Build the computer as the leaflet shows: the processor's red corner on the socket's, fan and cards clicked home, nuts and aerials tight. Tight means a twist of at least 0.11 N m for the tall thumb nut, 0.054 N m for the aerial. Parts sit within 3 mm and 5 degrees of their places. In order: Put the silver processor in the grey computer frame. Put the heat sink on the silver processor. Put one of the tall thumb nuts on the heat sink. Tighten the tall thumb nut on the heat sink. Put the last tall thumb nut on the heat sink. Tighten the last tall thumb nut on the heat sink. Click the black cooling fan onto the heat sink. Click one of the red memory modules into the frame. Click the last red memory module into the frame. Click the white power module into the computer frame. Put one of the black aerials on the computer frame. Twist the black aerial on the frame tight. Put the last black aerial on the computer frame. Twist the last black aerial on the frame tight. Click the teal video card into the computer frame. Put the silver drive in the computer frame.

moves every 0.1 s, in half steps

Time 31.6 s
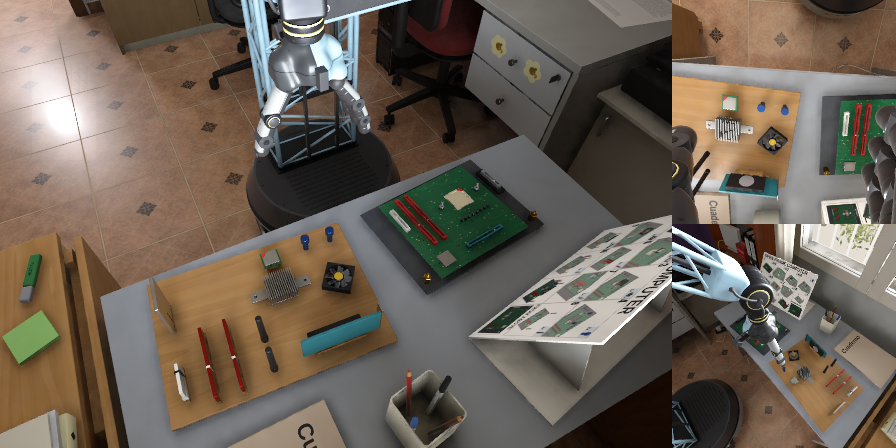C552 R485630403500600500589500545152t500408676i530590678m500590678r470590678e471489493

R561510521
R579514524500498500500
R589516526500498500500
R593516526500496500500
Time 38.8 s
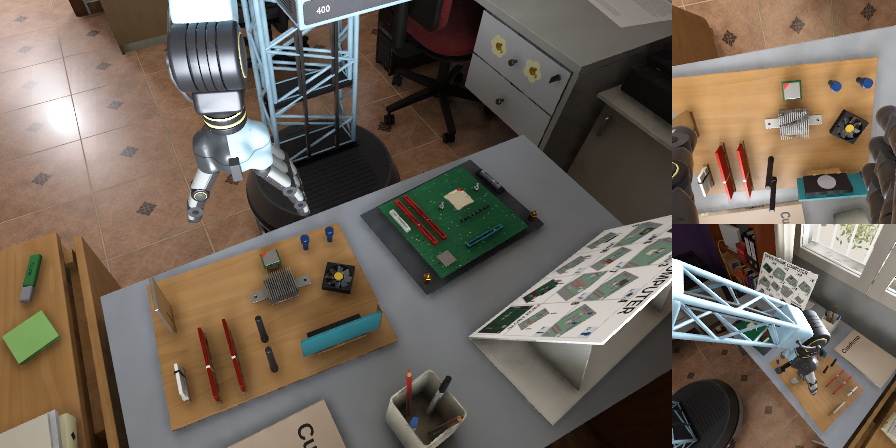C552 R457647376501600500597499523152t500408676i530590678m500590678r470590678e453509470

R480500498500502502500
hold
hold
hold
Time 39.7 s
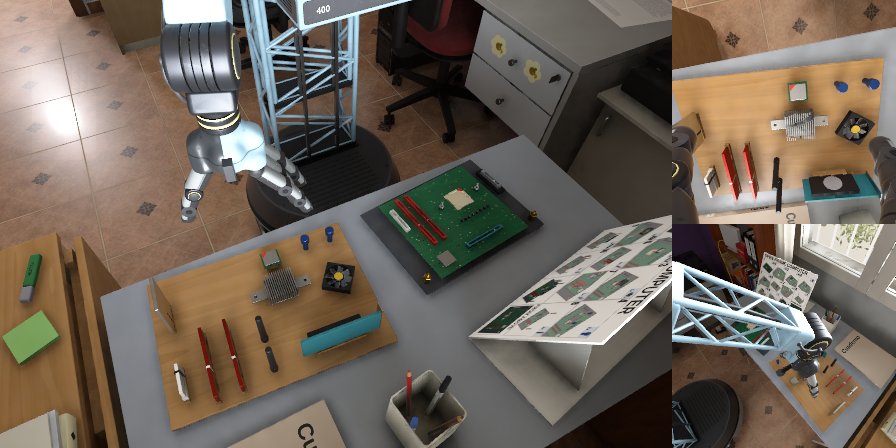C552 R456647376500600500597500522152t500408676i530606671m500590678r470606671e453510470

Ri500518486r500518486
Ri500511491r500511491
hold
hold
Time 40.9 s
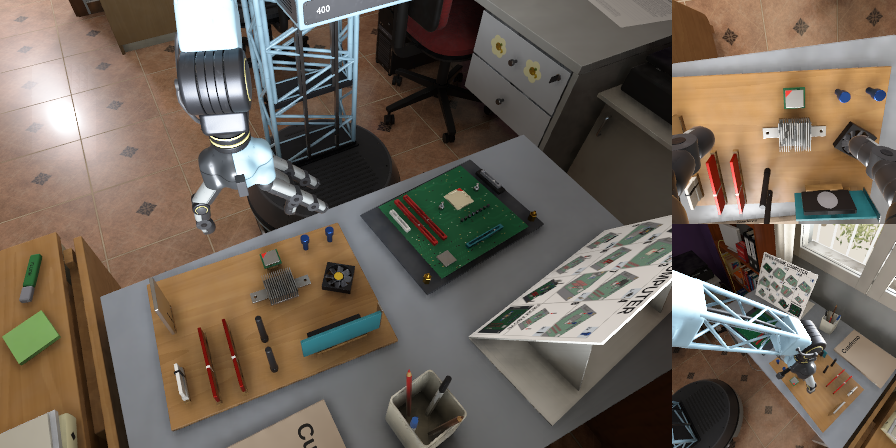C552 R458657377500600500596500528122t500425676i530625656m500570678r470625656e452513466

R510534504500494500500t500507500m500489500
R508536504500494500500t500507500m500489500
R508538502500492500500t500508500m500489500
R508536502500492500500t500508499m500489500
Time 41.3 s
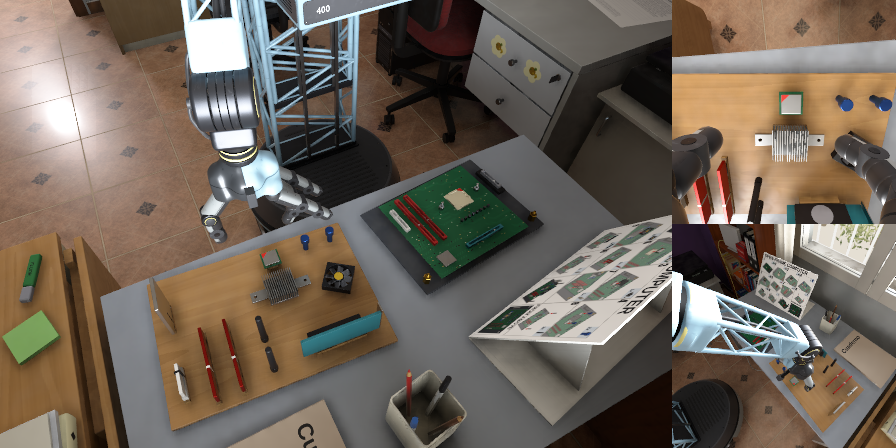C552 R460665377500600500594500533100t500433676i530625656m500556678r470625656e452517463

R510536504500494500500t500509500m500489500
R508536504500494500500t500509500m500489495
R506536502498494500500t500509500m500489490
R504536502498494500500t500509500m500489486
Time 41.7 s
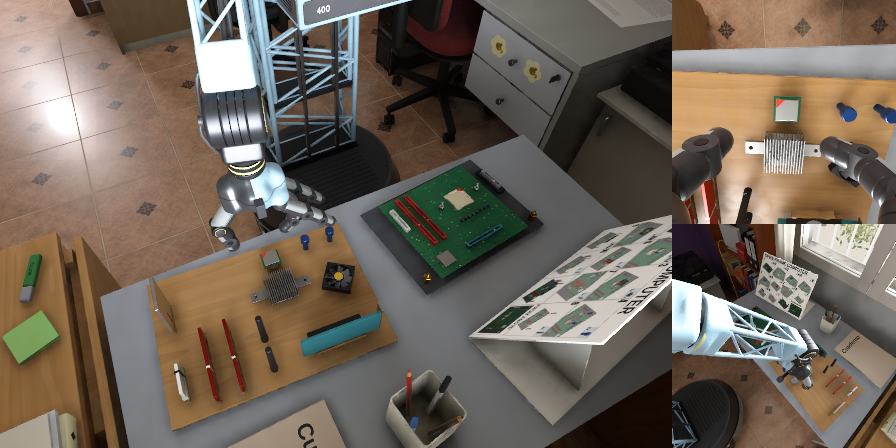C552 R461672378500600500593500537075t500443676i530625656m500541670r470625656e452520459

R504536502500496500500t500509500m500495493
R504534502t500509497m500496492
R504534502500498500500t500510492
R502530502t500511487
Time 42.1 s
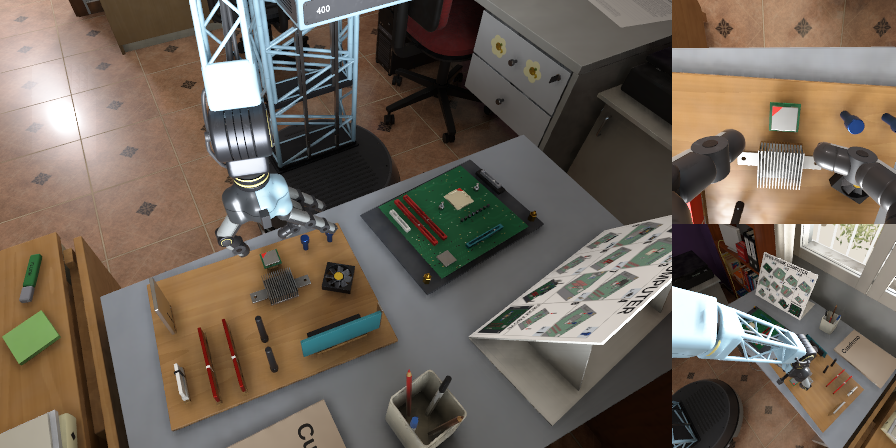C552 R462679378500600500592500539056t500455671i530625656m500535661r470625656e451524456

R500522500t500510485
R500514500t500507496i500498502m500497499r500498502
R502508500t500497502i500499500m500500499r500499500
Rt500499499m500501500
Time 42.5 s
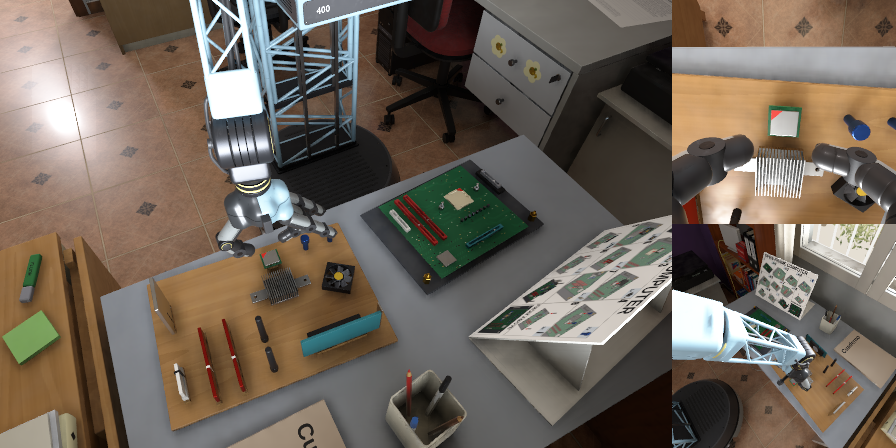C552 R462682378500600500592500539049t500461664i530623658m500534659r470623658e451526454

Rt500501497i500501499m500500501r500501499
Rt500502500i500498502m500496499r500498502
Rt500501498i500501500m500498500r500501500
R500502500t500504497m500497500
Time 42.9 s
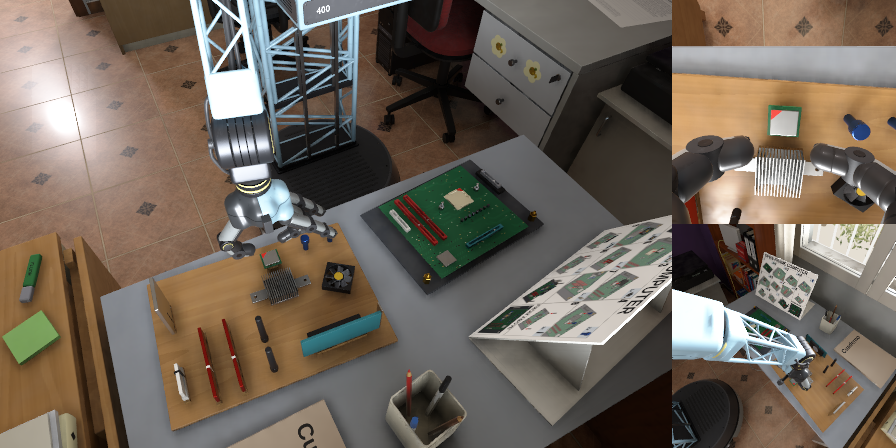C552 R462682378500600500592500539045t500463660i530624657m500532659r470624657e451526454

R500506500t500504497
R500512500t500504498
R500516500t500498500
R500520500t500502500
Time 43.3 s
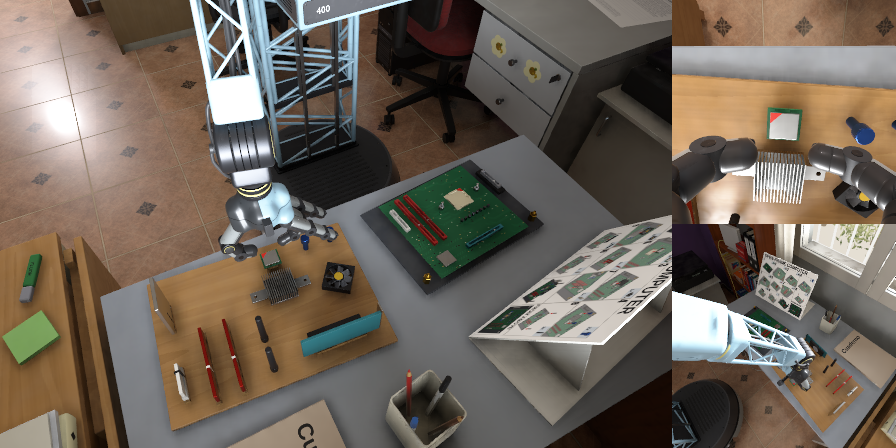C552 R462685378500600500592500539041t500466658i530625657m500530660r470625657e451528453

R498522500500502500500
R498524502
R500524502
R502522502
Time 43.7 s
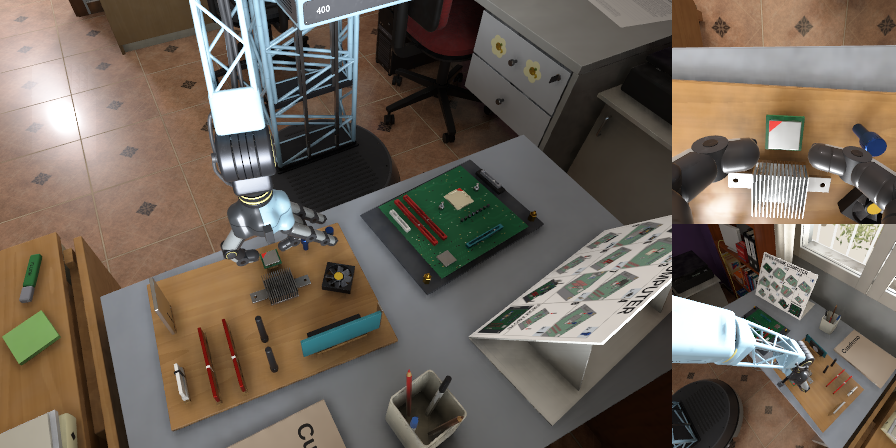C552 R462689378500600500592500538039t500468658i530625657m500530660r470625657e451531451

R502522500
R500522500
R500522502
R500516502
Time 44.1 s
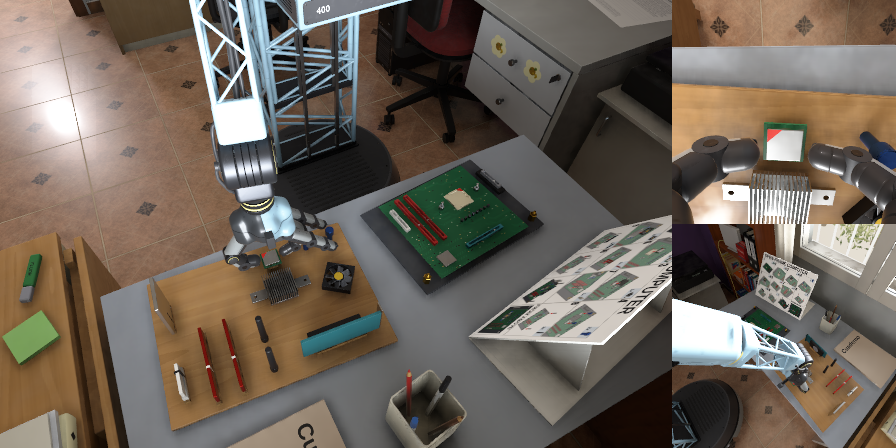C552 R462694378500600500592500538039t500468658i530625657m500530660r470625657e451534449

R502510500
hold
hold
hold
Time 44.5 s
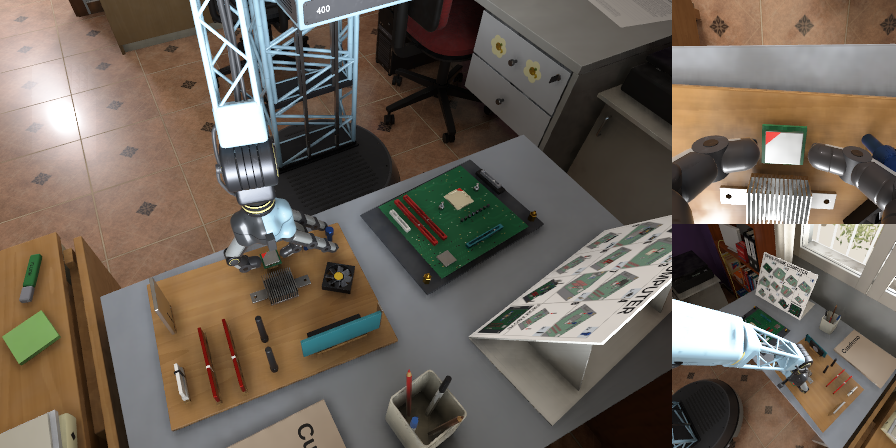C552 R462695378500600500592500538039t500468658i530625657m500530660r470625657e451535449

R500502502
R498506500
hold
R500502500
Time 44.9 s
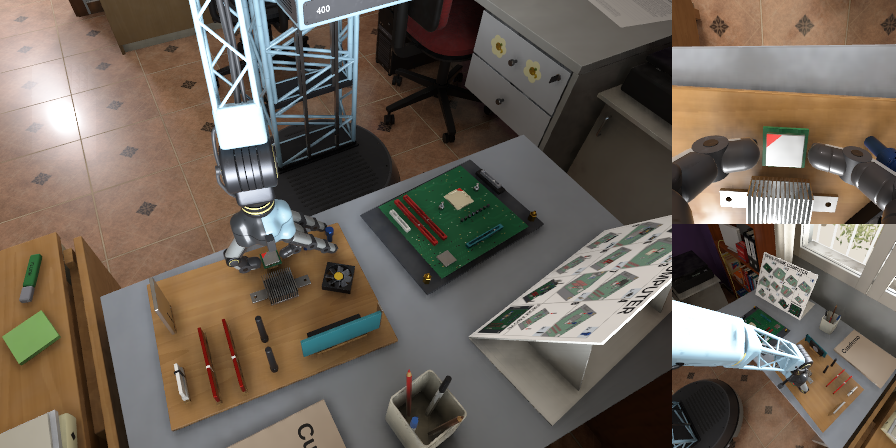C552 R462696378500600500592500538039t500468658i530625657m500530660r470625657e451535448

hold
hold
Rt500501500
Rt500504500m500496501
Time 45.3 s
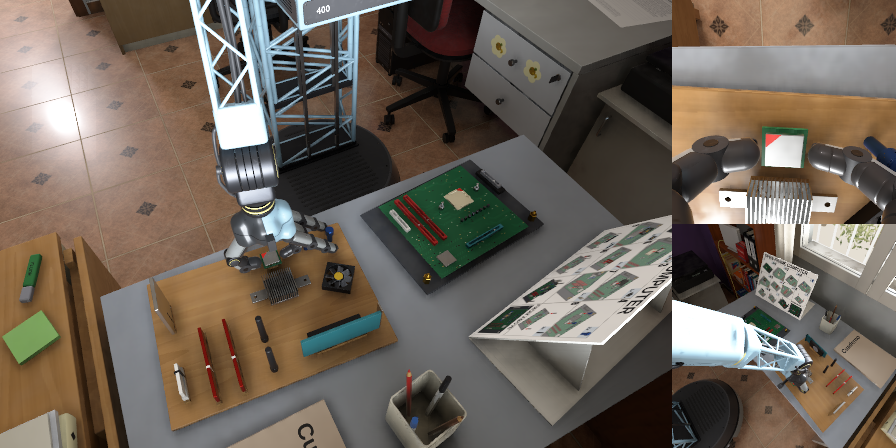C552 R462696378500600500592500538038t500468658i530625657m500530660r470625657e451535448

Rt500505500
Rm500495500
Rt500504500m500494500
Rt500499499m500497499
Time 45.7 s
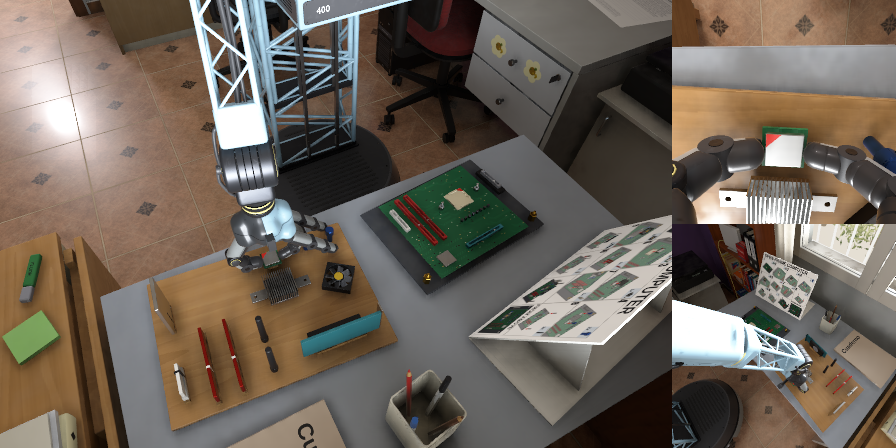C552 R462696378500600500592500538031t500472659i530625657m500526661r470625657e451535448

Rt500501498i500497503m500495497r500497503
Ri500493506r500493506
Rt500503498i500492507m500495498r500492507
Rt500503499i500493506r500493506
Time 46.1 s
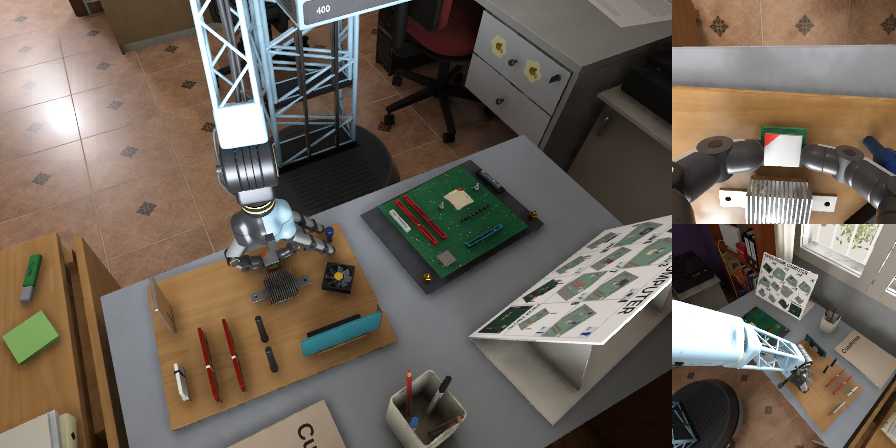C552 R462696378500600500592500538029t500472657i530618663m500524659r470618663e451535448

Ri500494505r500494505
hold
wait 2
R500498500
R500496500
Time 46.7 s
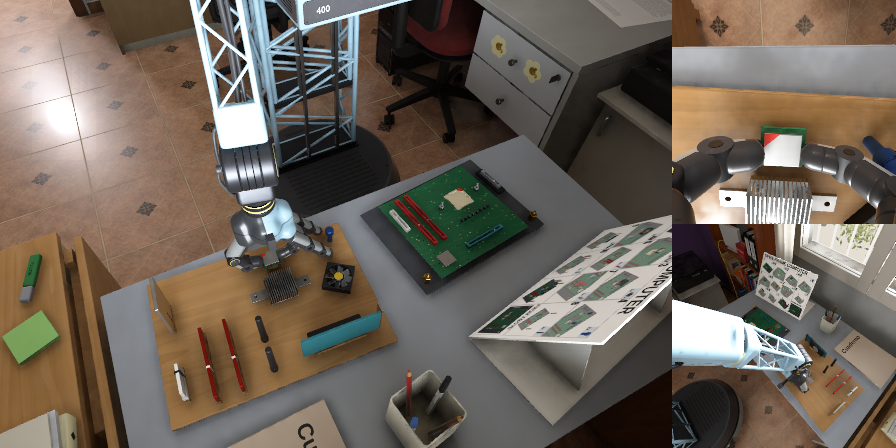C552 R462696378500600500592500538028t500472657i530613666m500524659r470613666e451535448

R500490500
R500486500
R500480500
R498480500
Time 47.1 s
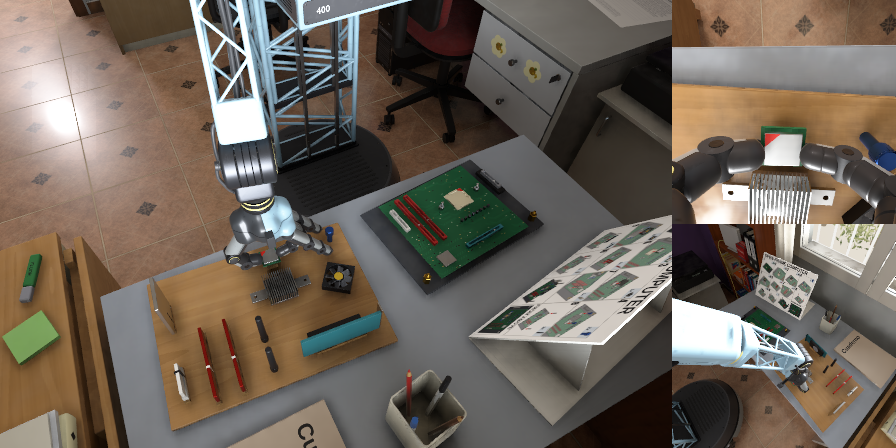C552 R462693378500600500592500538027t500472657i530613666m500523659r470613666e451533450

R498478500
R500480500t500503499r500499500
R502480500i500499501m500496499r500499501
R502480500t500503499i500497502m500495498r500497502
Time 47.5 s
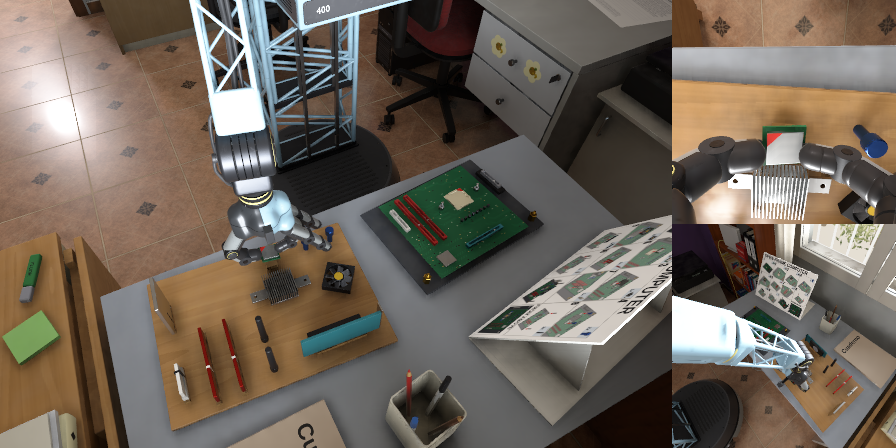C552 R462689378500600500592500538026t500473657i530613666m500522659r470612667e451531451

R500478500t500503499i500496503r500494504
R498480500t500504499m500494498r500495503
R500482502i500499500r500495503
R500484502i500499500r500496503
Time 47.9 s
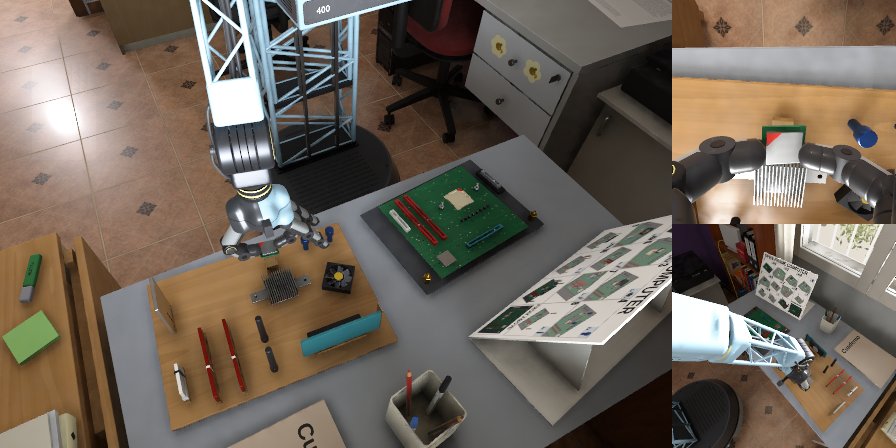C552 R462685378500600500592500538025t500473657i530608670m500522660r470606671e451528453

R502486500r500495503
R500490500i500495503r500498501
Ri500493504r500502499
Rr500500499
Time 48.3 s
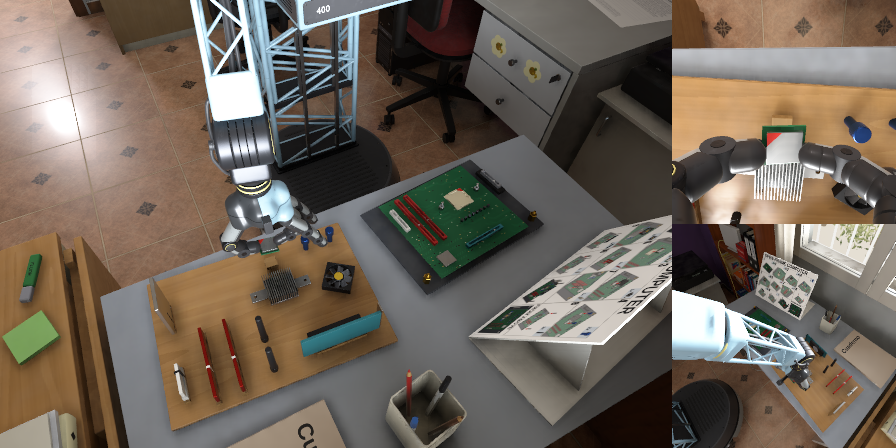C552 R462683379500600500592500538025t500473658i530604672m500522660r470604673e451527454

Ri500496502r500499500
Ri500497501r500499500
R502498500i500497501r500496502
R506492502500502500500i500497501
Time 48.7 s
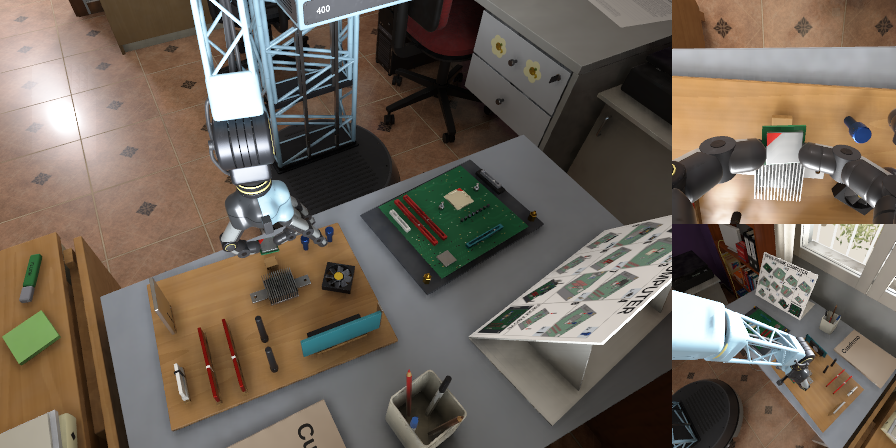C552 R462683379500600500592500538025t500473658i530599675m500522660r470603673e451527454

R512484504i500496502r500496502
R522468509500504500500i500497501r500497501
R530458513500506500500
R538456517500508500500r500497501
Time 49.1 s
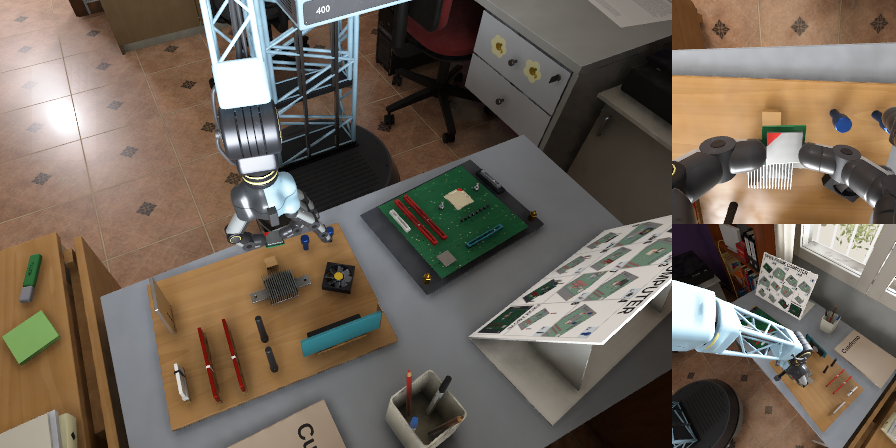C552 R466677380500600500593500536025t500473658i530594676m500522660r470597675e454522457

R544464519500512500500
R548474519500518498500
R551484521500522498500
R553492521500524498500
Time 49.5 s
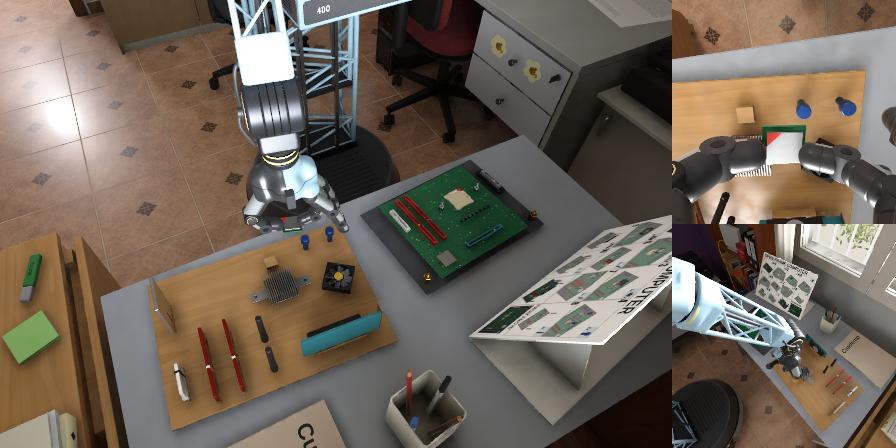C552 R476672384501600499597499525025t500473658i530594676m500522660r470596676e461516460

R556498521500524498500
R557498521502524498500
R557498521500524498500
R556498521500524498500
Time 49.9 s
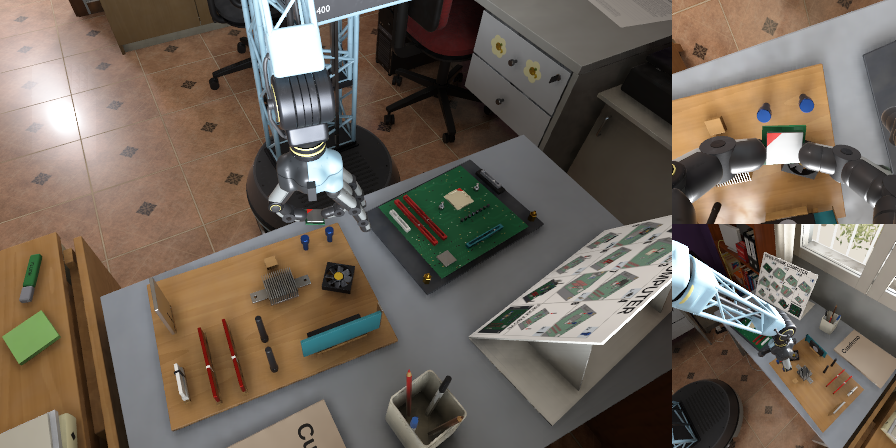C552 R486671387502600499600498510025t500473658i530594676m500522660r470595676e469513461

R557498523500524498500
R555496523500524498500
R555498525500524498500
R557498525500524498500
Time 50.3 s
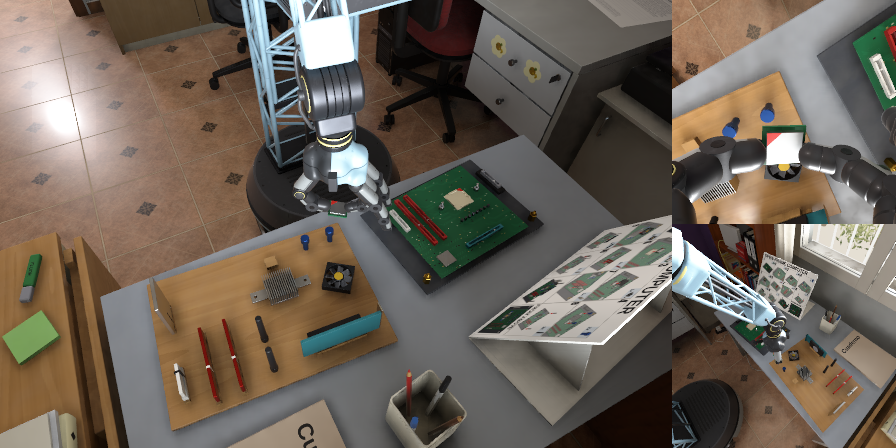C552 R497671392503600499600497492025t500473658i530594676m500522660r470595676e478510462

R557500523500524498500
R557498523500524498500
R555498523500524498500
R555496523500524498500
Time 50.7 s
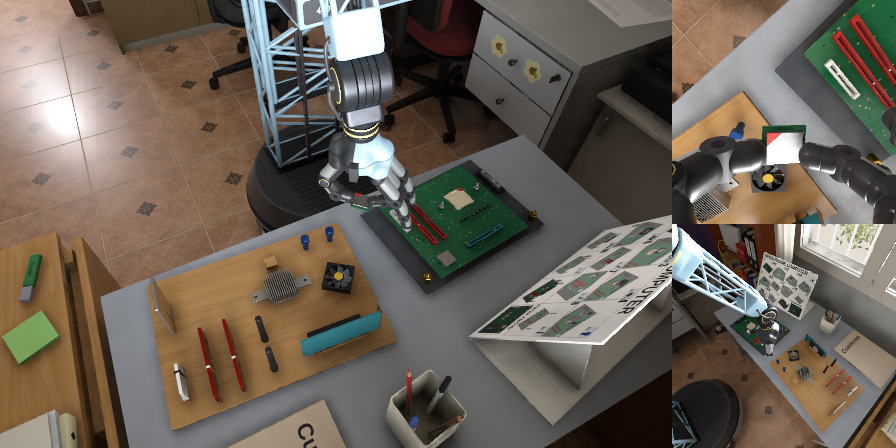C552 R509671396504600498597496475025t500473658i530594676m500522660r470595676e487508464

R553498523500524498500
R555496521500524498500
R558496521500524498500
R557498521500524498500
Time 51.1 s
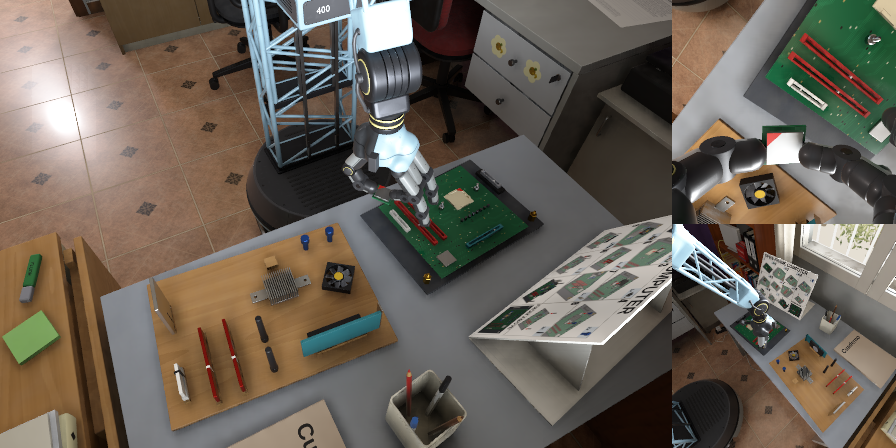C552 R521670401505600497590494456025t500473658i530594676m500522660r470595676e495506466

R555498521500524498500
R555498521500524498500
R557496523498524498500
R557498525498524498500
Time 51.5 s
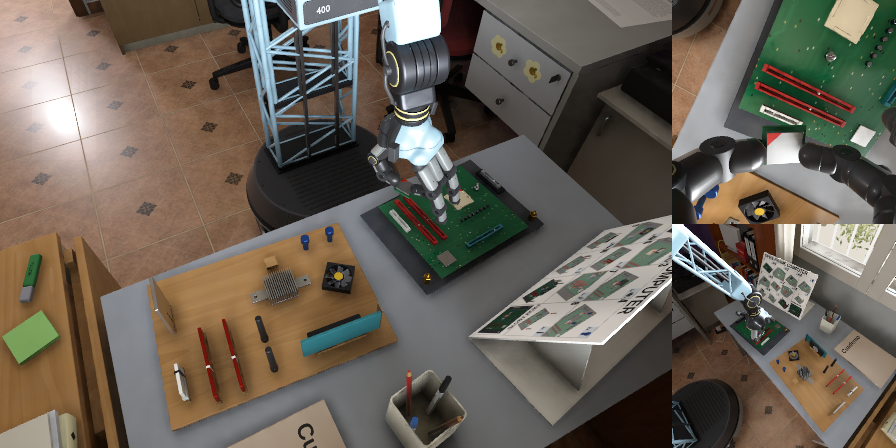C552 R531670405505600496582493443025t500473658i530594676m500522660r470595676e505505469

R555498525500524498500
R555498523500524498500
R557500523500524498500
R559502523498524498500
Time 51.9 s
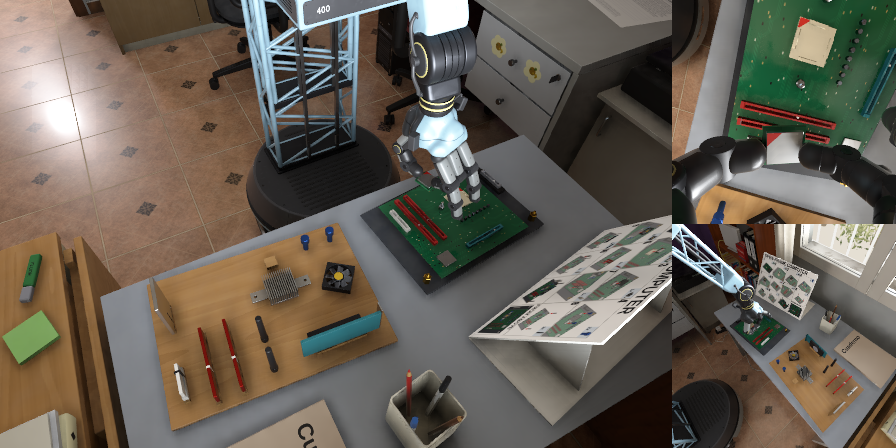C552 R543670409505600494571492430025t500473658i530594676m500522660r470595676e514504472

R559508523498520498500
R559516523496516496500
R561522523494512494500
R561522523492510494500
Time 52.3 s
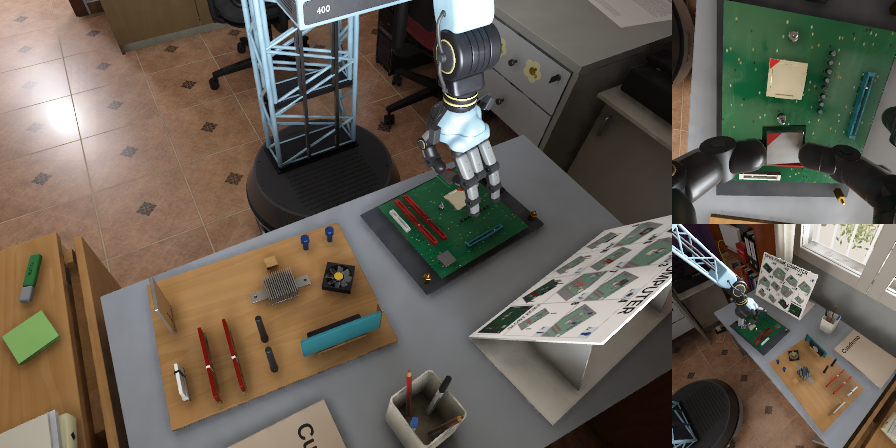C552 R555672414507599491560489421025t500473658i530594676m500522660r470595676e524505475

R557520521492510494500
R544516515494508496500
R528512509496504498500
R512504504498502498500
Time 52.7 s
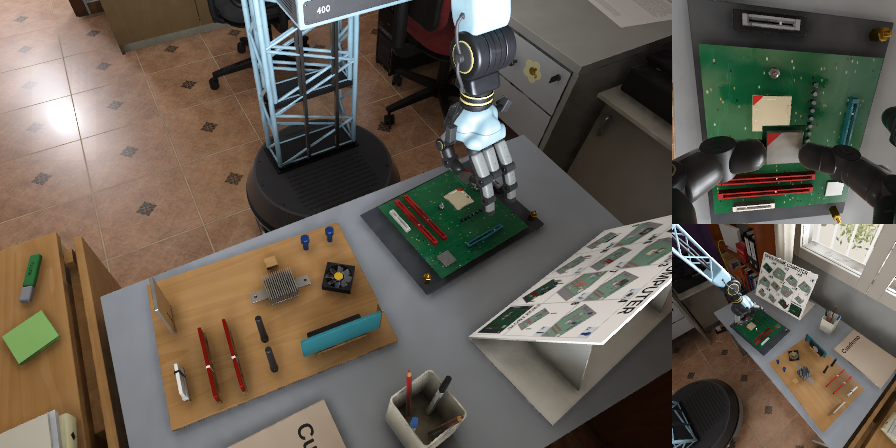C552 R565676417509599486554484418025t500473658i530594676m500522660r470595676e532507477

hold
hold
R500500500
hold
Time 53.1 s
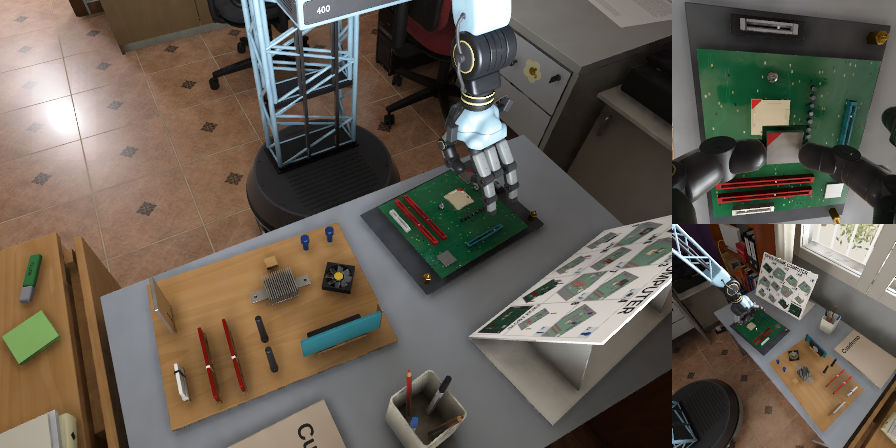C552 R566676418509598486554483417025t500473658i530594676m500522660r470595676e532507477

R498504500
R498508500
R498514500
R498520500
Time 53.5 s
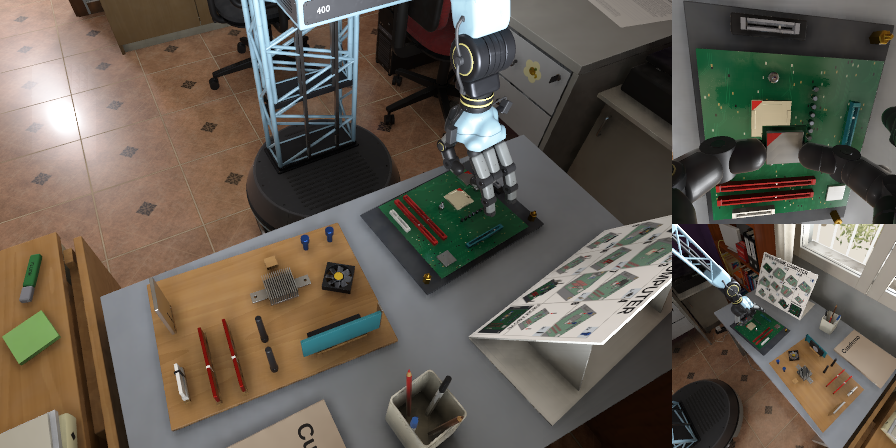C552 R566678418509599486554483417025t500473658i530594676m500522660r470595676e532508476

R498526500
R498530500500500502500
R498528500
R498528500
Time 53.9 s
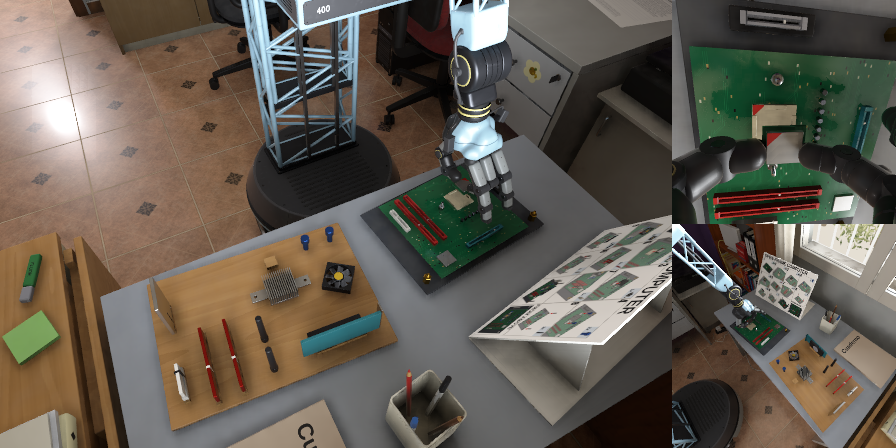C552 R566684418509599486554483417025t500473658i530594676m500522660r470595676e534512473

R496528502
R498530502
R500528500
R500524498
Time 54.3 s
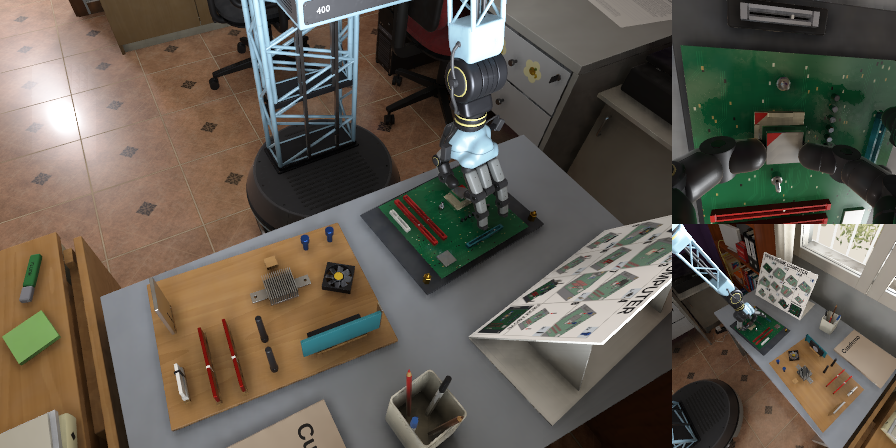C552 R565690418509599486554483417025t500473658i530594676m500522660r470595676e536516469

R500516498
R500510502
R500506502
R498502500500502500500
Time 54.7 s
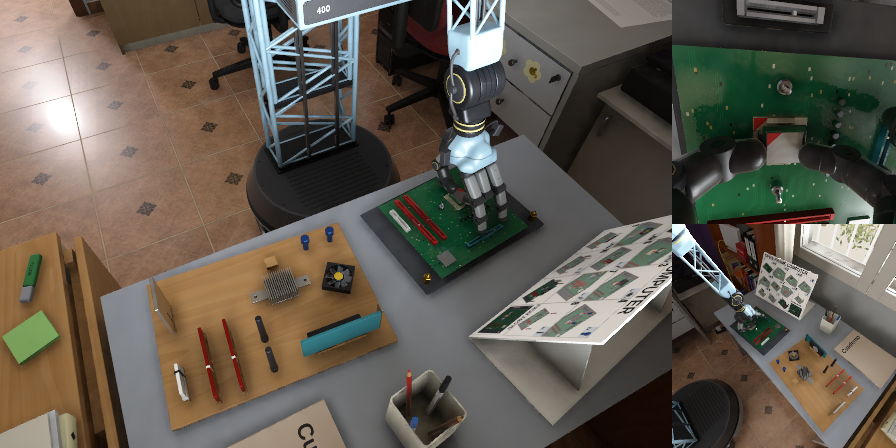C552 R565692418509599486554483417025t500473658i530594676m500522660r470595676e537518468

hold
hold
R500502502
R500502504
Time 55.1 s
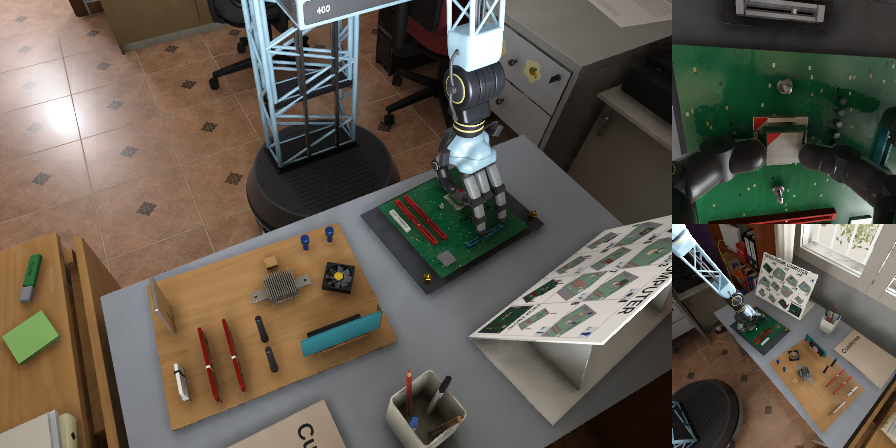C552 R565693418508599486553483417025t500473658i530594676m500522660r470595676e537518468

R498504504
R498506502
hold
R500506500
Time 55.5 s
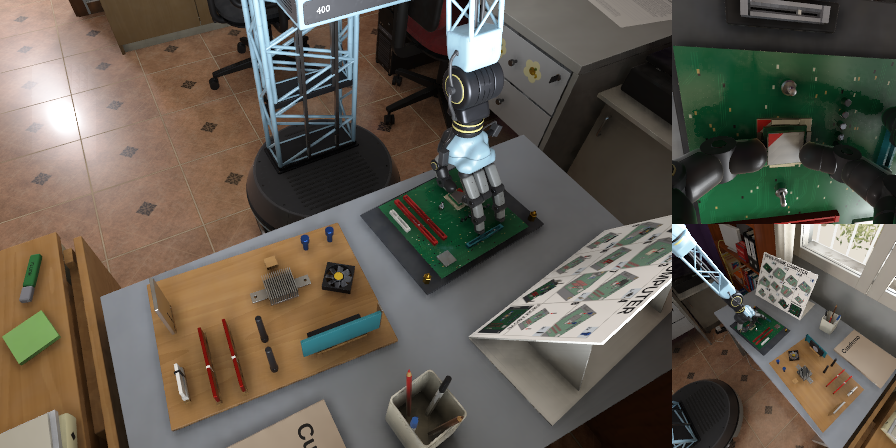C552 R565693418508599486553483417025t500474657i530594676m500523660r470595676e537518467

R500506498
hold
hold
R500502498t500501500m500496498
Rt500500501m500499500
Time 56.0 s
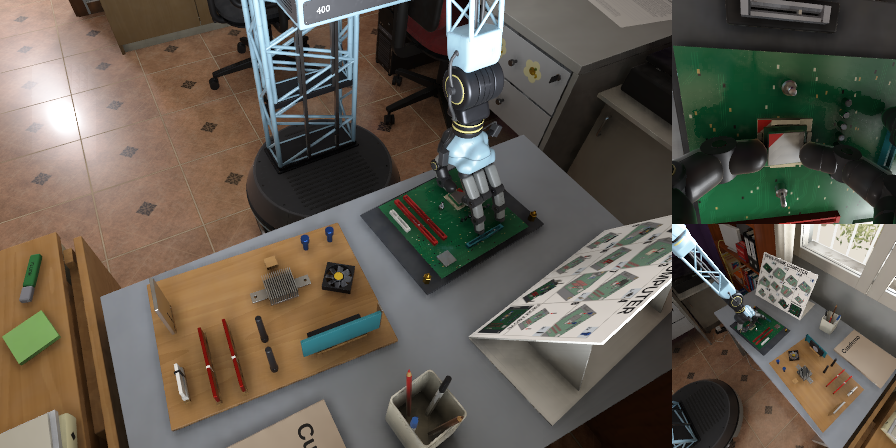C552 R565693418508599486553484417025t500474656i530594676m500523660r470595676e537518467

Rt500499500m500501500
hold
Rt500498500m500502500
R500500500m500502500
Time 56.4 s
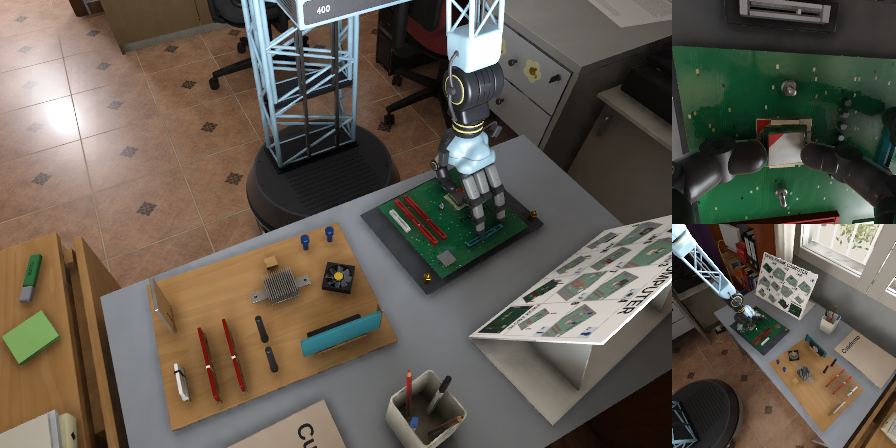C552 R565693418508599486553484417027t500474656i530594676m500524661r470595676e537518467

Rt500493501i500502499m500506500r500502499
Rt500491502i500515492m500506500r500515492
Rt500491502i500520489r500520489
Rt500492503i500520488r500519488
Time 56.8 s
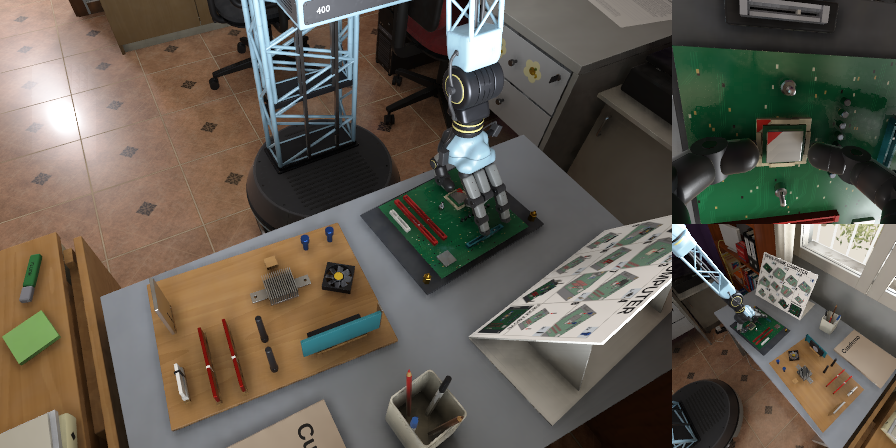C552 R565693418508599486553483417040t500467656i530611668m500530661r470612667e537518468

Rt500493503i500515489r500513490
R500496500t500499501i500510492r500509492
R500486500t500502500r500507494
R500472498t500504500i500504497
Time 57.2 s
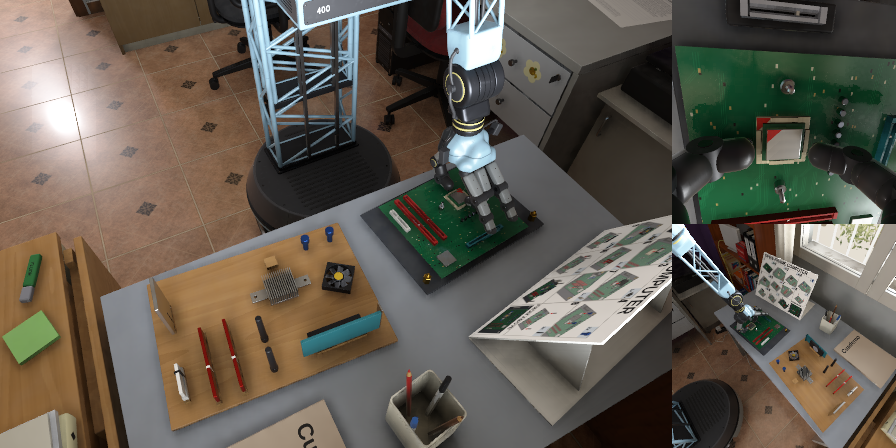C552 R565692418508599486553483417043t500464658i530623659m500531661r470622659e537517468

R498462498
R494454496502500502500t500502500
R490452494506502504500
R488452488512506506500
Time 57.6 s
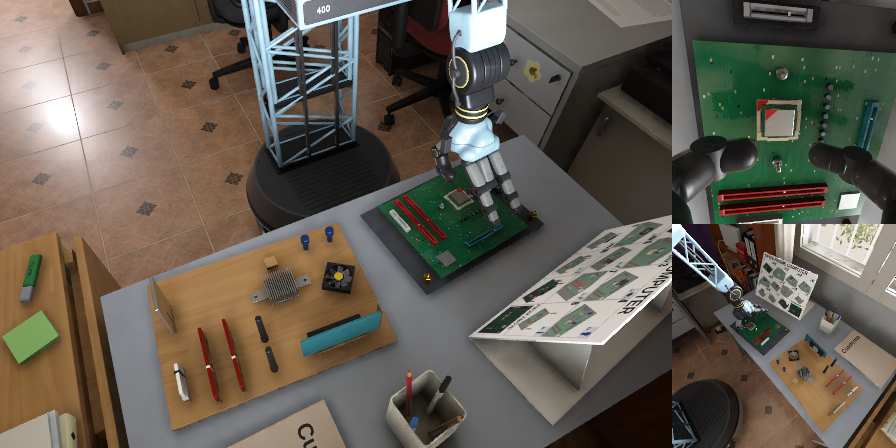C552 R564682417507599488553486416040t500467658i530625657m500531661r470625657e534512473

R486454486514508508500
R484456484516506510500
R484460486514506508500
R486470488512504506500
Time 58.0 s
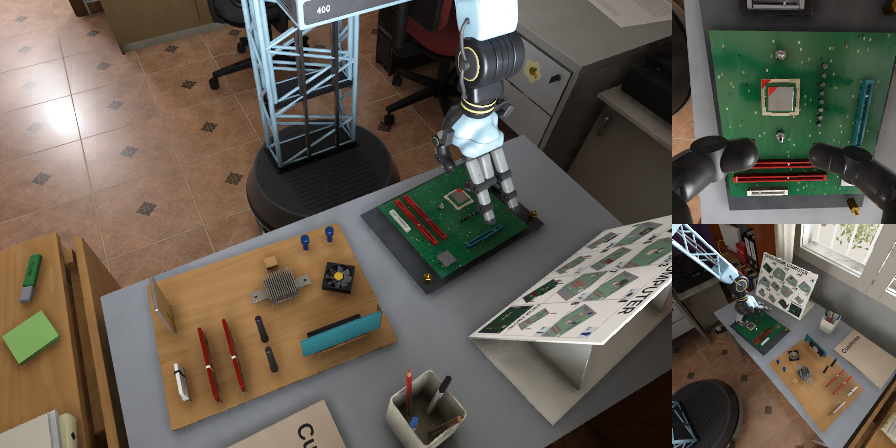C552 R560674415501600498549497413040t500467658i530625657m500531661r470625657e531508475

R490482494508502504500
R498492498
hold
hold
R500500500
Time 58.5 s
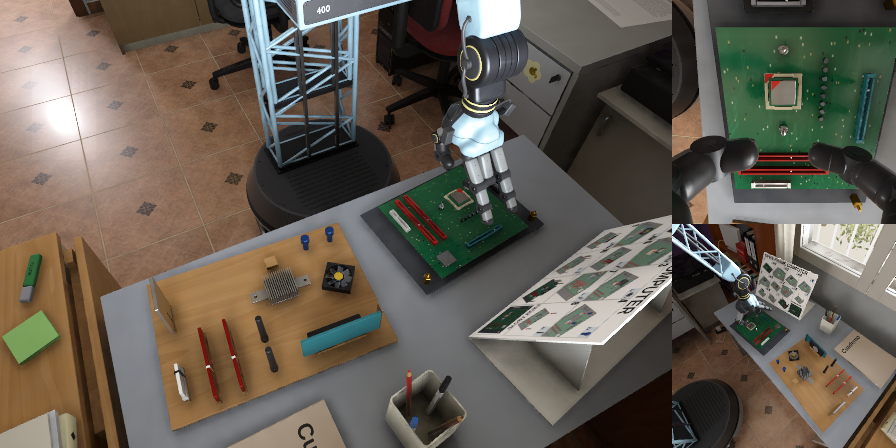C552 R559672414500600500549500413040t500467658i530625657m500531661r470625657e531508475

hold
Rt500494507i500495504m500507506r500495504
Rt500475518i500485511m500525516r500485511
Rt500457519i500479515m500546518r500474517
Rt500453511i500474515m500549509r500472516
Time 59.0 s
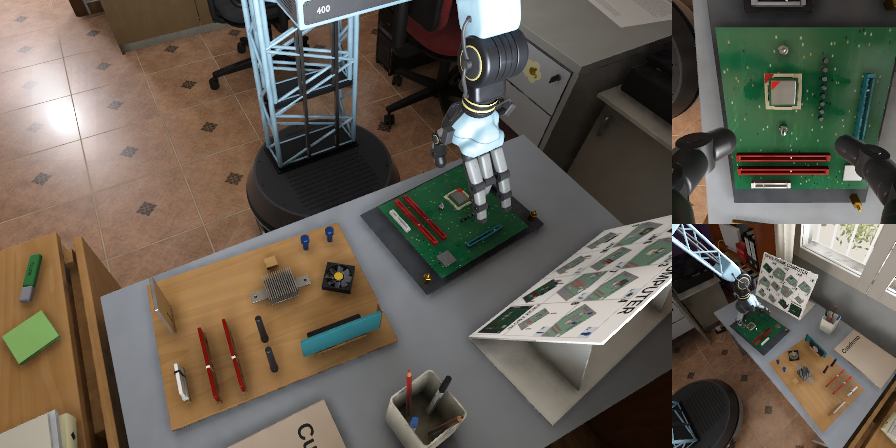C552 R559672414500600500549500413090t500444675i530611667m500557677r470610668e531508475

Ri500479511m500532501
Rt500483498r500490505
Rt500491497m500505499
hold
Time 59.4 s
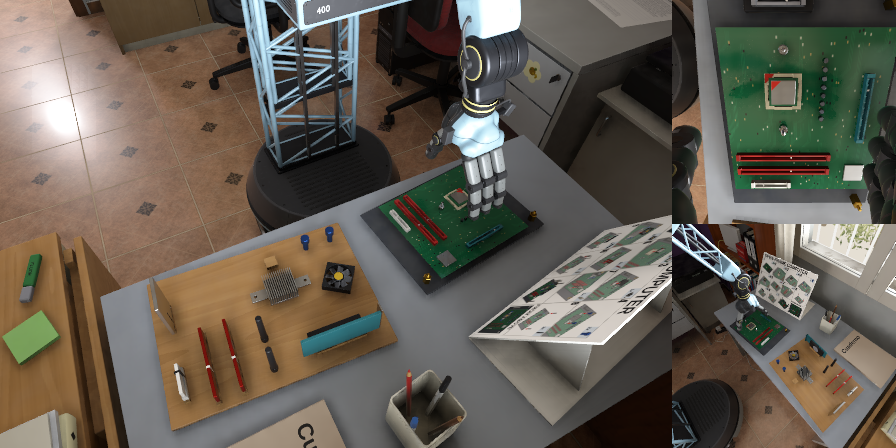C552 R559672414500600500549500413152t500411677i530591678m500590678r470591678e531508475

R498500500t500498499i500498500m500498500r500497500
R490500494500502500500t500504499i500494500m500494500r500494500
R478498487t500508500i500492500m500491500r500492500
R455498475500502500500t500510500i500491500m500490500r500491500
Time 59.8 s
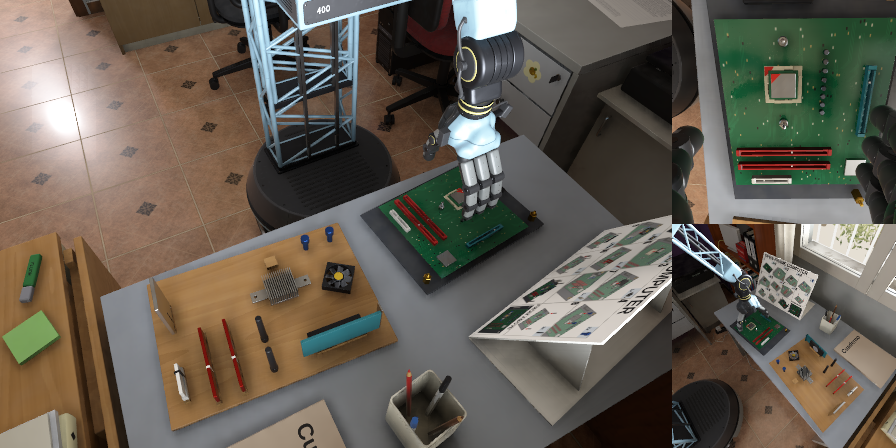C552 R557672413500600500548500412144t500415676i530583678m500582678r470583678e530508474

R437496467500502500500t500510500i500490500m500490500r500490500
R425496462500504500500t500508500i500490500m500490500r500490500
R421496458500504500500t500507500i500490500m500490500r500490500
R419498456500504500500t500506500i500490500m500490500r500490500
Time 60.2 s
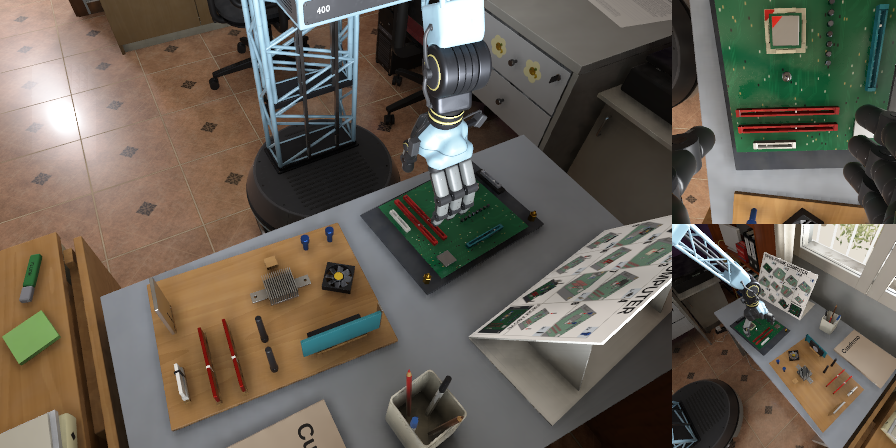C552 R541671405500600500546500411121t500425677i530570678m500569678r470570678e522508470

R419500454500504500500t500506500i500489500m500489500r500489500
R421498452500504500500t500507499i500489500m500489500r500489500
R423498450500504500500t500508499i500489500m500489500r500489500
R421496450t500508499i500489500m500489500r500489500
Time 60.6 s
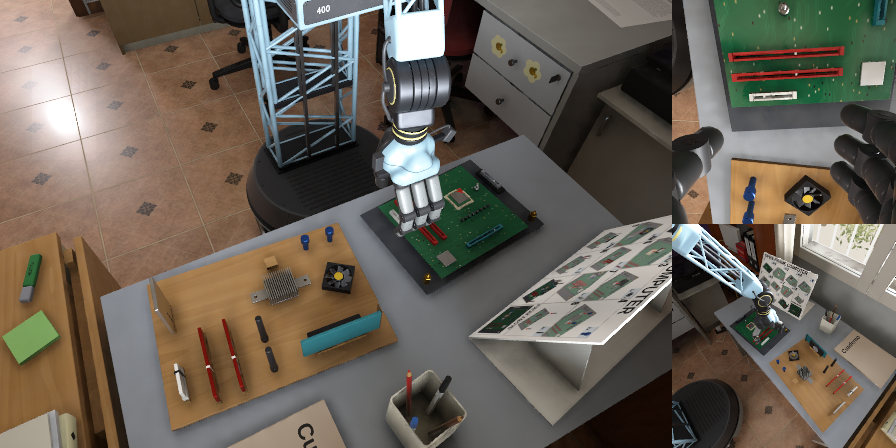C552 R525671395500600501544500410099t500433676i530557678m500556678r470556678e512510465

R421496450498504500500t500509500i500489500m500489500r500489500
R421496450498504500500t500510500i500496500m500495500r500495500
R423498452500504502500t500510500i500495500m500496500r500495500
R423498454500504502500t500510500
